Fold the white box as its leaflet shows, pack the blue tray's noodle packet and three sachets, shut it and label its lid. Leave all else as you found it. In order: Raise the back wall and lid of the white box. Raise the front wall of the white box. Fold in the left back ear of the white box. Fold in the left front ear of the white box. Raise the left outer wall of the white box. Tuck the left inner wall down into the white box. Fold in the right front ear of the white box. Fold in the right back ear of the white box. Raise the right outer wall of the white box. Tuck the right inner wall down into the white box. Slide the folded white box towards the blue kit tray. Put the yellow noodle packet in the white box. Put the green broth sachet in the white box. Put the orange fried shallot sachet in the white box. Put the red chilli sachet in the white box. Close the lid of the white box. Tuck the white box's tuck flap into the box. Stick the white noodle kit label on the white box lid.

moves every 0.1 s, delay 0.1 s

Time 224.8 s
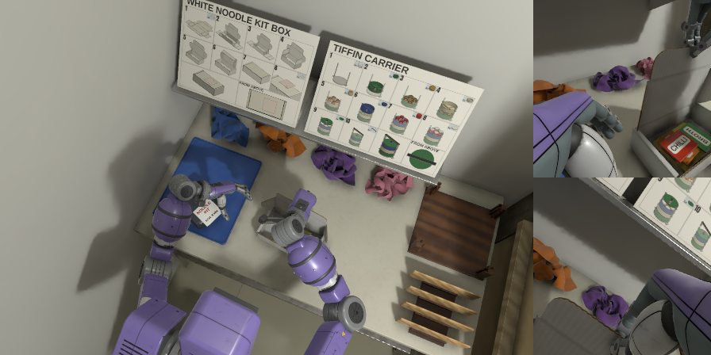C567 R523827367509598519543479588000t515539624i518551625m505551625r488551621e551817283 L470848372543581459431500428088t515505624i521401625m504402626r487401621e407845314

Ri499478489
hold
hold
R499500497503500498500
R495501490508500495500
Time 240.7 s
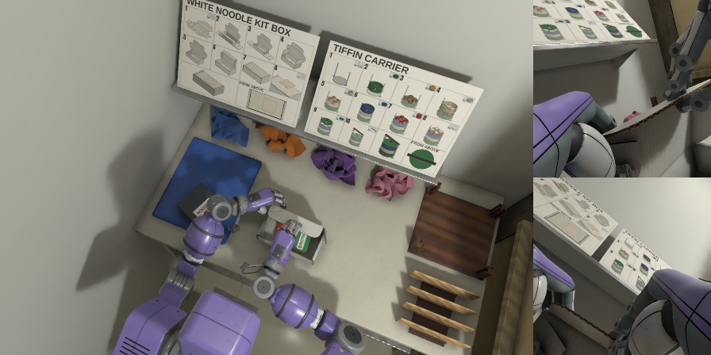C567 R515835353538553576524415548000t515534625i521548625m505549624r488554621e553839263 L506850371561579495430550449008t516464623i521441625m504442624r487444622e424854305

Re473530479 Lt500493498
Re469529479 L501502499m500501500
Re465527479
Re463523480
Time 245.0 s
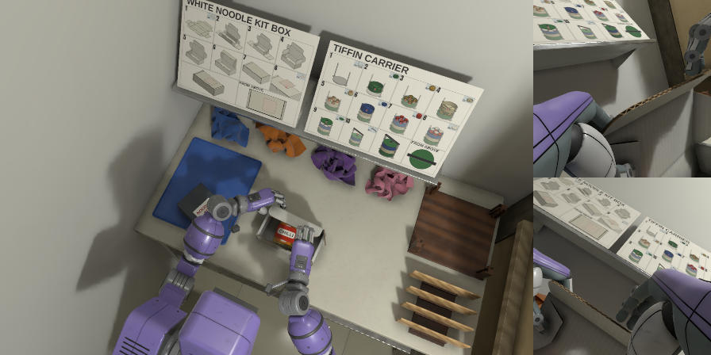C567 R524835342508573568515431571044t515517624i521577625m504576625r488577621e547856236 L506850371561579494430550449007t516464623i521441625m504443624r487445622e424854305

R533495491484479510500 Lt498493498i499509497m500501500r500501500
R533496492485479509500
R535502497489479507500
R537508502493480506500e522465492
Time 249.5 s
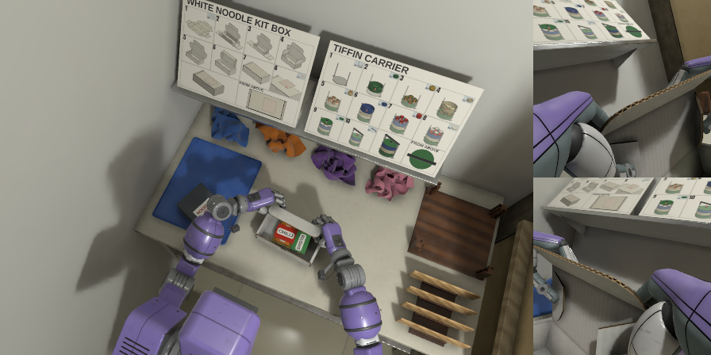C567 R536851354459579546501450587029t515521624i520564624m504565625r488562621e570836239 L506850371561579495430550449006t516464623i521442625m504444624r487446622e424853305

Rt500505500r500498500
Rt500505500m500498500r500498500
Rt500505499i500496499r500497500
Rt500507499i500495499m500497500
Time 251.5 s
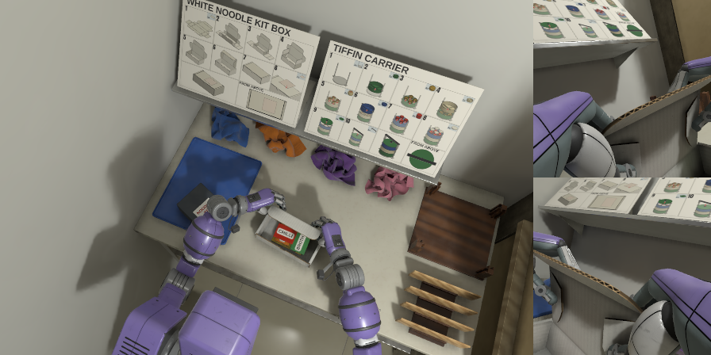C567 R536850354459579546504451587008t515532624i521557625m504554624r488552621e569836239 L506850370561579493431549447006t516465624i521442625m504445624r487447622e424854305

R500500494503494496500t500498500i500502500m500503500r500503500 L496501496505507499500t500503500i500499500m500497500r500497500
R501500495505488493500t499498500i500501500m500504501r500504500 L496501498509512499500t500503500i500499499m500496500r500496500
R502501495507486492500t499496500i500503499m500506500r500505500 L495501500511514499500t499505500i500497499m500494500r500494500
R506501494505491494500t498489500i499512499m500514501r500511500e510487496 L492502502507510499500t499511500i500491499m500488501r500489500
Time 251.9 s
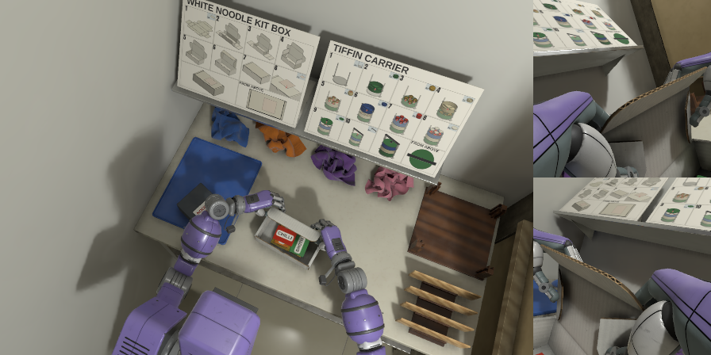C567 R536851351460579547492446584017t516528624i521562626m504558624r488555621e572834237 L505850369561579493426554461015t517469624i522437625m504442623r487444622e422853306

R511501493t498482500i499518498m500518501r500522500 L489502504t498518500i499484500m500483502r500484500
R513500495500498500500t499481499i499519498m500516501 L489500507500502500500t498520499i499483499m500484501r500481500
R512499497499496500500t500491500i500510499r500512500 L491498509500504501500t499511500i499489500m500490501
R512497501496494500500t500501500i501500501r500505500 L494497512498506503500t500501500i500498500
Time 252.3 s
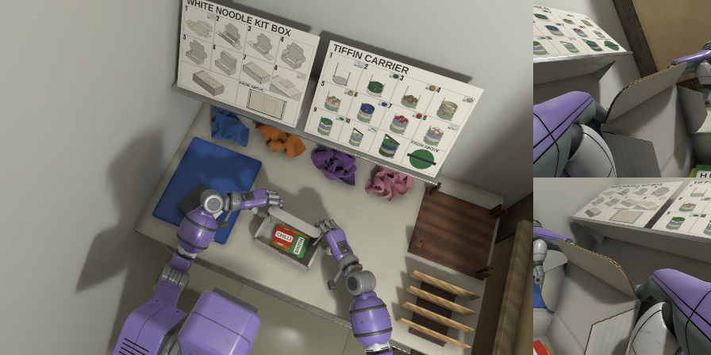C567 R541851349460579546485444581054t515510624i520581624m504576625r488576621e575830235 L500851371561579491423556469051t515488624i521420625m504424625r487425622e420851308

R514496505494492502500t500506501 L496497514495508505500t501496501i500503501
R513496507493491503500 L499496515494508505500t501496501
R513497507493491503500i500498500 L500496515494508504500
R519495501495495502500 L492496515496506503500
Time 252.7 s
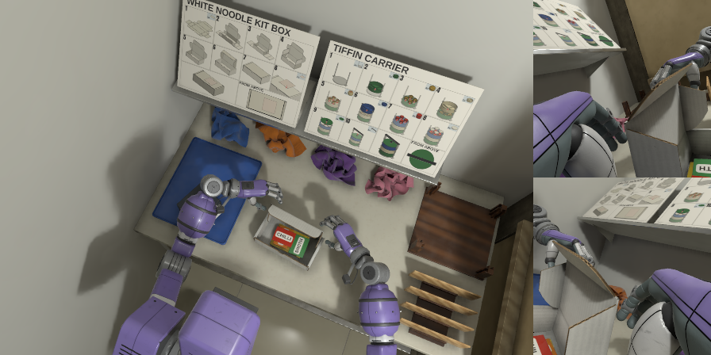C567 R546849351453581534476451584049t515514625i521579625m504578625r488579621e574829241 L499849376554582479417549474049t515486625i521421625m504422625r487421622e422843318

R527494492t500501500 L482495517
R522489488494505499500 L480497514500501505500
R509484488488512499500 L483499510500502511500
R497480490485516499500e519470484 L488502505500503516500
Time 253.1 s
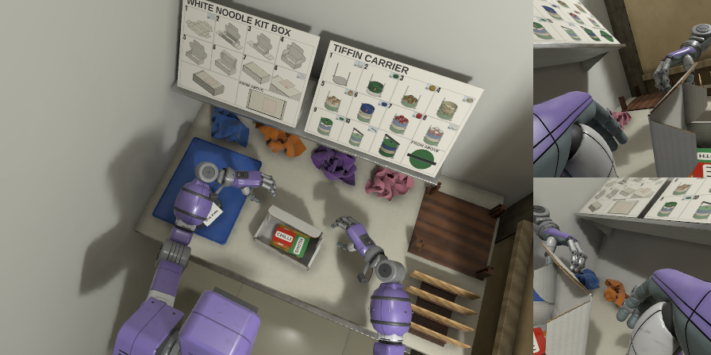C567 R555845347453584528478459588048t515515625i521578625m504578625r488579621e576825242 L492848382547584474412542477048t515485625i521421626m504422625r487421622e422835325

R492479491484518500500 L492504502499503519500
R490479491484518500500 L496504500499503521500
R489478491484519500500 L496504499500504521500
R490479492484519500500 L497503499500503513500
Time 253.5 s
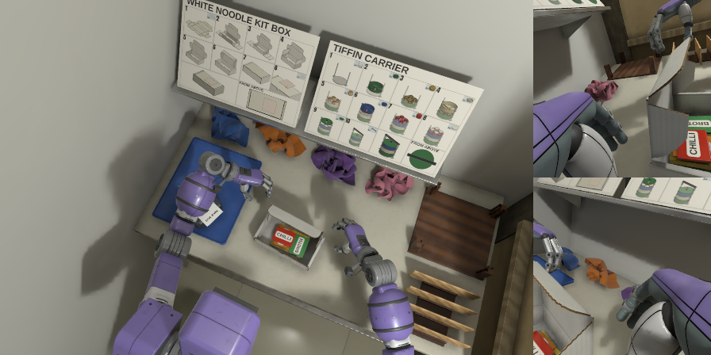C567 R552837343460590518503481598048t515515625i521578625m504578625r488579621e583813238 L487850383520594471403515482048t515485625i521421626m504422625r487421622e423827331

R491479492484518500500 L499501500500501505500
R493485495489513500500
hold
R500500500499500500500
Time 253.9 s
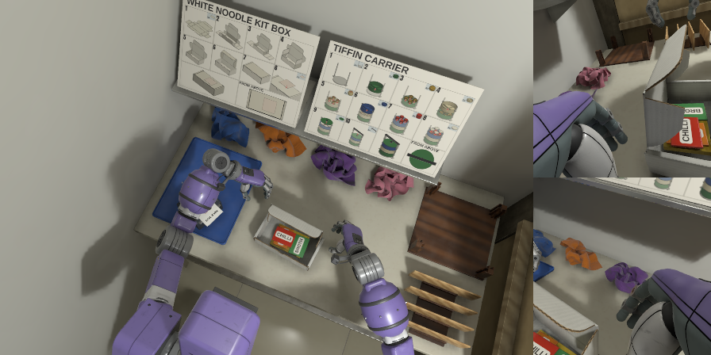C567 R548830340464593510525499597048t515515625i521578625m504578625r488579621e584806242 L486851383511595471402507483048t515485625i521421626m504422625r487421622e425824332

hold
R499499501 Lt500502500i500498500m500498500r500498500
R485489510498504495500 L502503501507499499500t500507500i500493500m500492500r500493500
R468477522496508490500 L505507502516498499500t500513500i500488500m500487500r500487500
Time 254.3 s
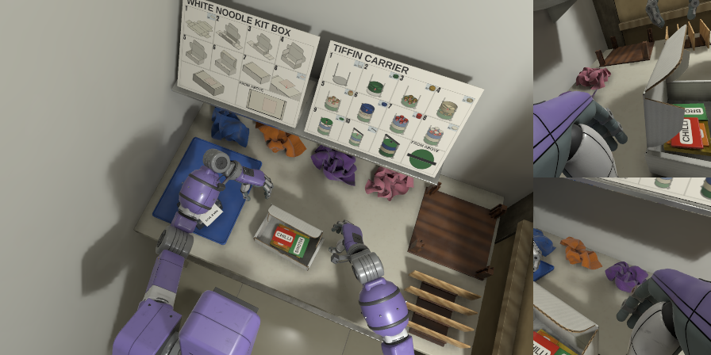C567 R548829340465593509526500597048t515515625i521578625m504578625r488579621e584806243 L487851383512595472402507483050t515486625i521420626m504421625r487420622e425824332

R457478531496509489500 L506509502520498499500t500516500i500484500m500483500r500484500
R454486536497510490500 L506509502520498498500t500518499i500483500m500482500r500486499
R455495537497509492500e464485557 L505506501514499499500t500513499m500487500r500487500
R456501536498508494500 Li500493499
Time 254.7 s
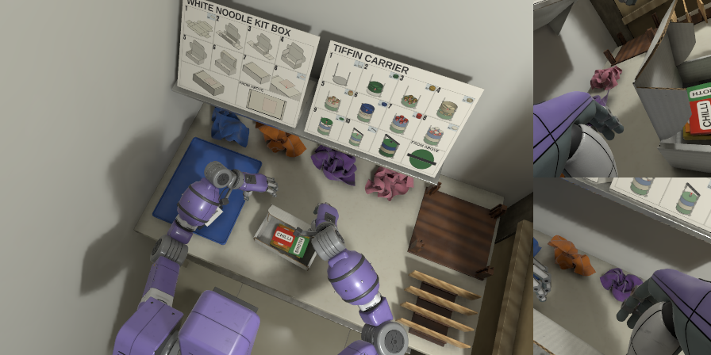C567 R530822354480598508539500592048t515515625i521578625m504578625r488579621e574801266 L489855385513599500402513483090t515505625i521400626m504401626r487402622e419832327

R458511530499507495500
R463521519499505496500
R473521505498503498500
R485516493498501500500
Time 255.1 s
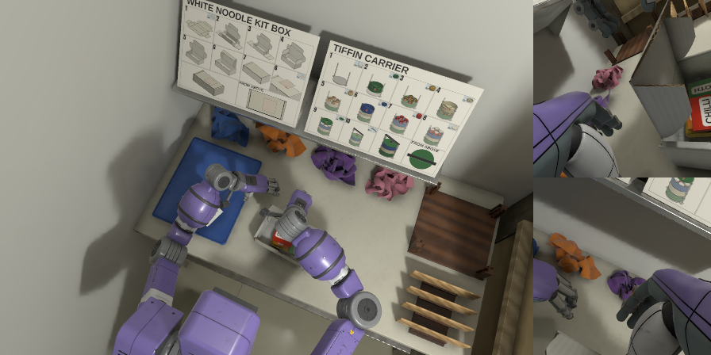C567 R515826364487599507547500588048t515515625i521578625m504578625r488579621e558799283 L489855385513599502402513484096t515510624i521396625m504397626r487396622e419833326

R492513486497500502500 L505504497500502498500
R493512485496500502500 L511511494500503497500
R493511486496500502500 L513515492500504497500
R492512486496500503500e502504497 L513515492501504497500
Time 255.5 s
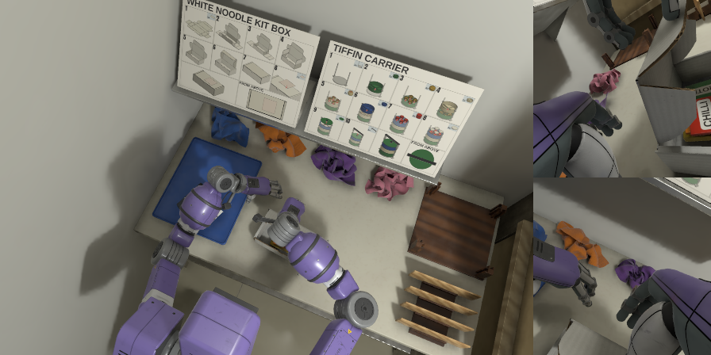C567 R509833358485599502548506588047t515516624i521578625m504578625r488579621e556803284 L493858383516599502402516487096t515510624i521396625m504397626r487396622e420835325

R492513487495500503500t500498500 L513515491501504497500
R493513487495500502500 L511516490500504497500
R493515488496500502500 L509517490500504497500
R494515489496500502500 L507517490500503497500
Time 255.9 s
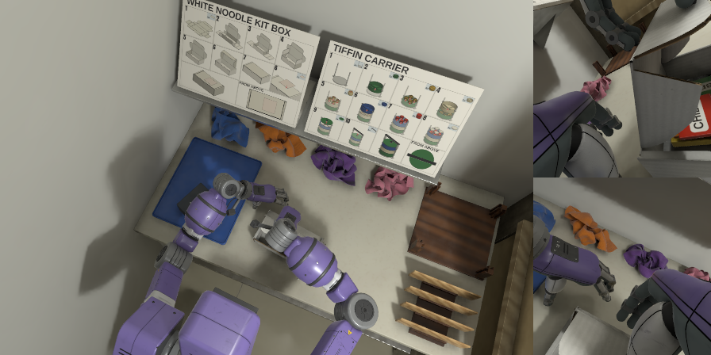C567 R506838352482598495548513587048t515516624i521578625m504578625r488579621e557805283 L498865379521598501402521493096t515510624i521396625m504397626r487396622e422838323

R493515489496500503500 L507518489500503498500
R494515489496500503500t500499500 L506517490500503498500
R496511492 L504512493
R498506497t500506499i500498500m500499500r500497500 L502504498
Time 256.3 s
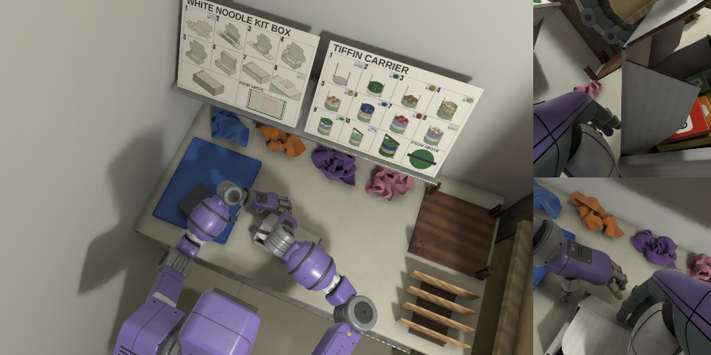C567 R503844348478597490547520586053t515511625i521578625m504580625r488579621e557809281 L501872375524597500403524497096t515510624i521396625m504397626r487396622e423842319

R500503500499500500500t500511499i500496500m500498500r500495500
hold
Rr500499500 L499500500
R499505500499499501500t501513499i500498500 L497501496
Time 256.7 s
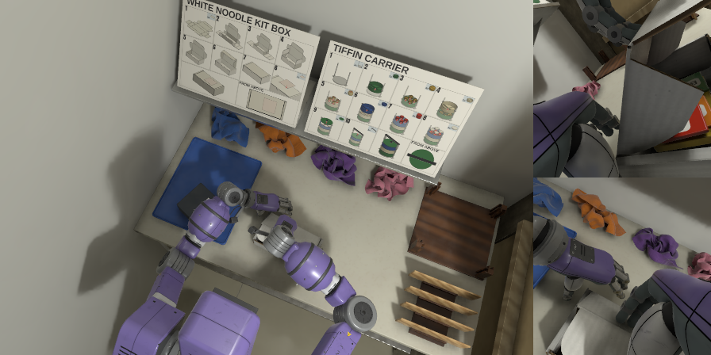C567 R503844347478597490547520586052t515510624i521575625m504580625r488578622e557810281 L501872375524597500403524497096t515510624i521396625m504397626r487396622e423842319

R498508499499498501500t501514499i500497500m500497500 L495503491500499500500
R498512499502499499500t501516498r500499500 L493503489
R498516499506499497500t501518498i500497499r500498500 L493503490500499500500
R499515499510500495500t500520498i500496499m500497500 L495502493
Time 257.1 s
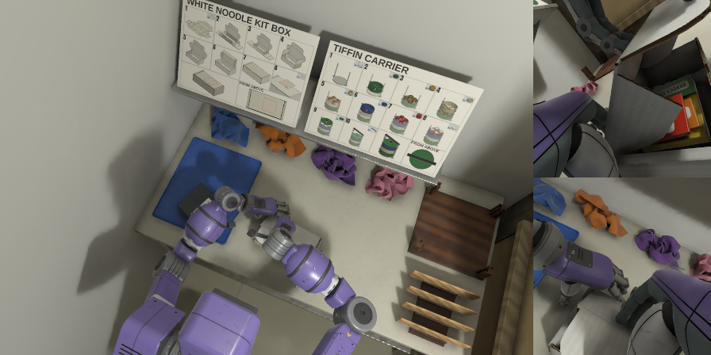C567 R503846347479597491546518587053t515509625i521574625m504579624r488577622e557811281 L499873371524597501403524496096t515510624i520396625m504397626r487396622e420845316

R500513499513500493500t501523498m501497501r500498500 Li503503502
R500512500514500492500t501525498i500497500r500498500e504507494 Li503505502
R500512500514500492500t501526497r500498500e503507495 Li504507503
R501514500513500493500t501526497i500496500r500498500e502510494 L500501498
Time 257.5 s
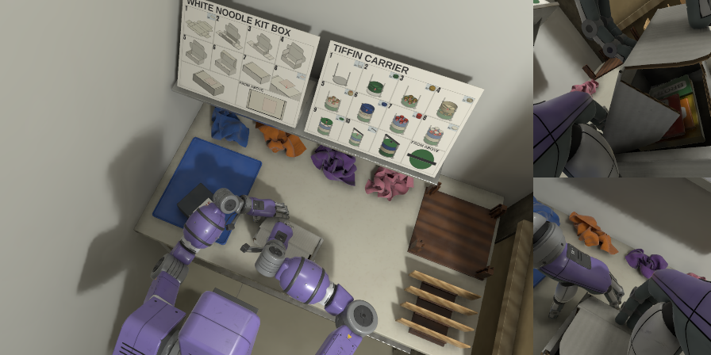C567 R502850346491599513546492588052t515508625i521572624m504577624r488575622e559814278 L498873370524597501403524494096t515510624i517392623m504397626r487396622e418846315

R502517502510500495500t501527497m500497500r500497500e500511494 Li505508503
R502515503506500497500t501527496i499495499 Li505509504
Rt501523497i499497500m500498500r500498500 Li506509504
Rt501520498i500499500m500499500 Li506510504
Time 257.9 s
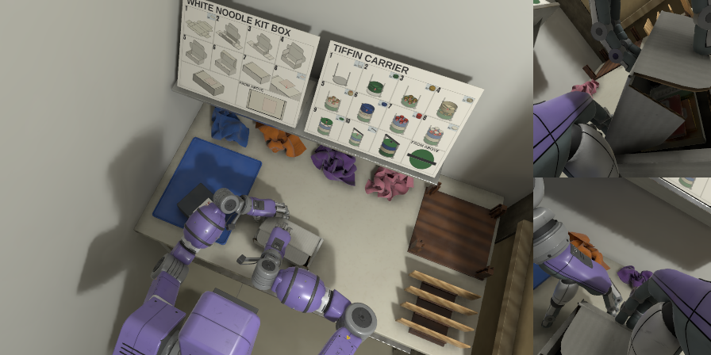C567 R502854346498596527545476586040t515518624i521570624m504575625r488573621e559817276 L498873370524597501403524494096t515510624i518394624m504397626r487396622e418846315

Rt500505499i500501501m500499500r500499500 Li506508503
R502503502t500504500 Li506508503
R503505504502501499500t500503500i500501501m500500501 Li506508503
R503507505504501498500t500503500m500501501
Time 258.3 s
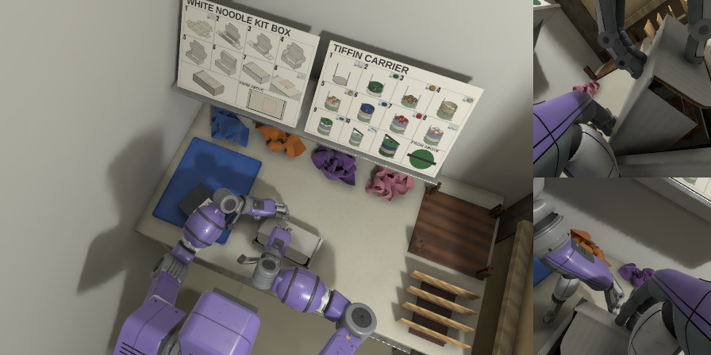C567 R502855347498596527545477586039t515518624i521571625m504574625r488573621e559818276 L498873370525597501403525494096t515510624i521397625m504397626r487396622e418846315

R503508505504500498500t501503500i500502500
R503509504t501503500
R502510503497500501500t501501500i500504500r500504500 Li504505502
R502511503493500503500t500499500i500506501m500503500r500507500
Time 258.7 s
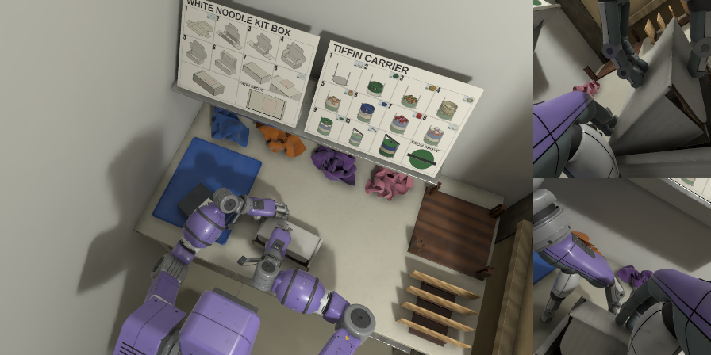C567 R503858348499595530544474586044t515515624i521573625m504575626r488572621e559820275 L498873370525597501403525494096t515510624i522398626m504397626r487396622e418846315

R500499500501500500500r500507500 L500500500500500500500i503505502
Rt501504500i500503500m499502500r500504500 Li503504501
Rt501506500r500501500
Rt501507500 Li501501501
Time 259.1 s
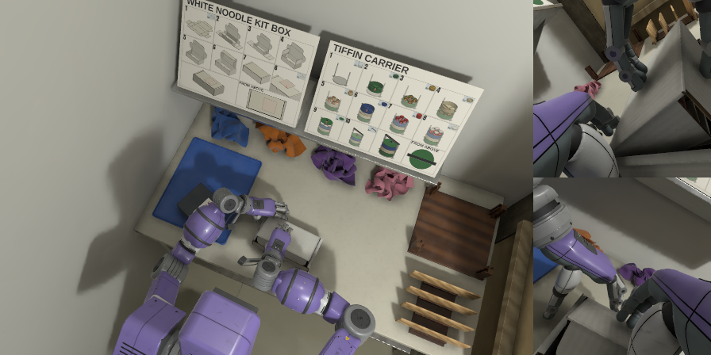C567 R503858347499596529544475586053t515511625i521578626m504579625r488579621e559820275 L498872370525597501403525493096t515510624i524400626m504397626r487396622e418846315

Rt501508500m500499500 Li501500500
Rt501509499m500499500 Li499500500
R502502503497500501500t501509499 Li499500500
R502505504494501503500t500509499
R502506505492501504500t500509499 Li500499500
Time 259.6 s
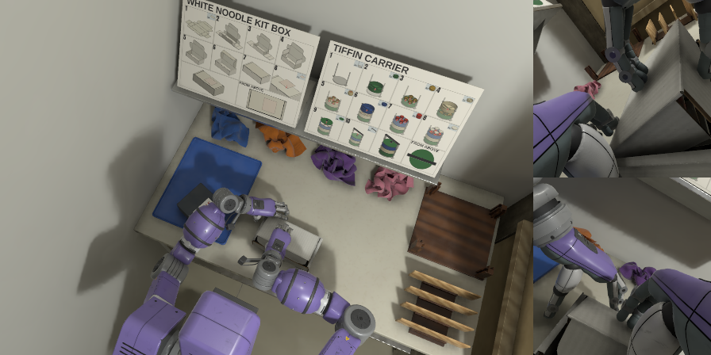C567 R503859347498596527544477587050t515513624i521578625m504578625r488579621e559820275 L498872370525597501403525494096t515509624i522399626m504397626r487396622e418846315

R503508504491500505500 Li501499500
R502507502487500506500t501511499 Li501499500
R500506500484501508500m501499502e498493506 Li501499500
R495505500483501506500t501513499
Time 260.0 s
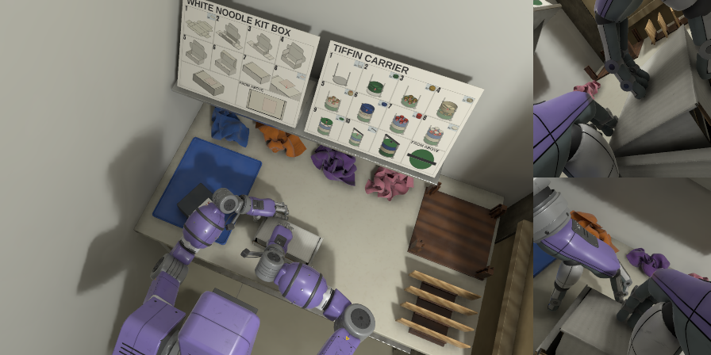C567 R503860348492599513546492588052t515512624i521578625m504579624r488579621e558819276 L498873370525597501403525494096t515509624i521397625m504397626r487396622e418846315

R490504500484500503500m500497502
R490504497488499502500t501509500
R494504495494499502500t500496501m500498501
R498504495498500502500t499492501 Li500499500
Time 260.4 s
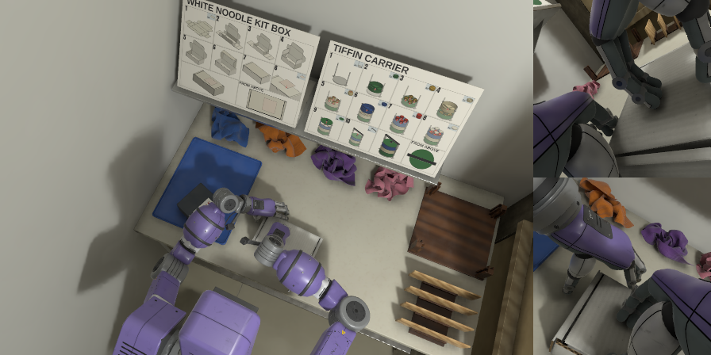C567 R500862346487599492546514588040t516524623i521578625m504578626r488579621e554817281 L498873370525597501403525494096t515509624i522397625m504397626r487396622e418846315

R498504496
hold
Rt500498500
Rm500500499 Li499500500
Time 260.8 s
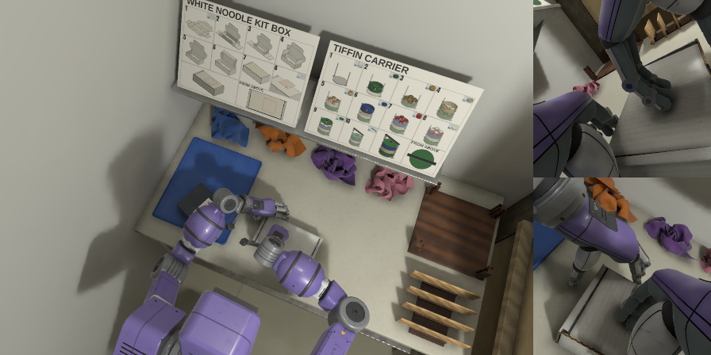C567 R499863344485598490546516587047t515516624i521578625m504577626r488579621e554818280 L498873370525597501403525494096t515509624i522396625m504397626r487396622e418846315

hold
Rm500501499
hold
R500498500t500503500i500497500m500497500r500497500 L500498502t500496501i500502501m500502500r500502500
R500490500t500505500i500495500m500496500r500495500 L497486508t500490501i500508501m500507500r500507500
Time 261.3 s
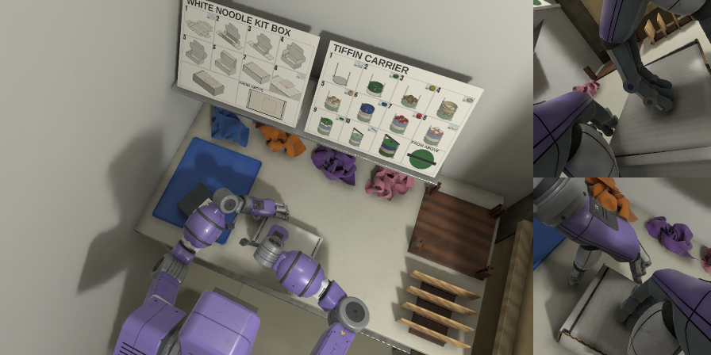C567 R499863344485598490546516587047t515516624i521578625m504577625r488579621e554818280 L498873370525597501403525494096t515509624i521396625m504397626r487396622e418846315

R500483500500499499500 L494472514t500487500i500511500m500511499r500511500
R499484497505492497500t500504500i500498500m500499500r500496500 L490460513500496502500t500490500i500511500m500511500r500511500
R498489494510486494500t501516497i500492499m500496499 L487455508499492504500t500491499i500509499m500512500r500511500
R499493491512483493500t500504499i500498500m500499500e515493491 L485452505500491504500t500497500i500501500m500502500
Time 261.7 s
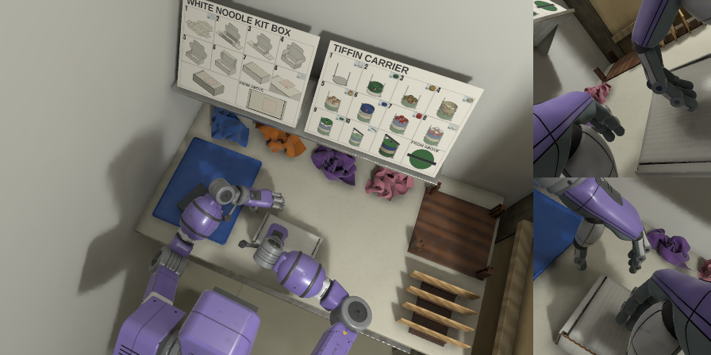C567 R498857344487599492542512590038t515520624i521574625m504574625r488574622e555815280 L496862375523597502403524492075t515497625i521408626m504407625r487406622e418841320

R498494491512482493500t501513497i500492498m500495499 L482454506500490503500t500482499i500509500m500506499r500506500
R498493491512483492500t500492502i500503501m500501501 L477458509500488501500t500498500i500503500m500503500r500502500
R498494492511484493500 L471464513501487499500t500489499i500507500m500504500r500502500
R499497495506490496500t499490502i500505501 L464468516501486497500t500506500i501500500
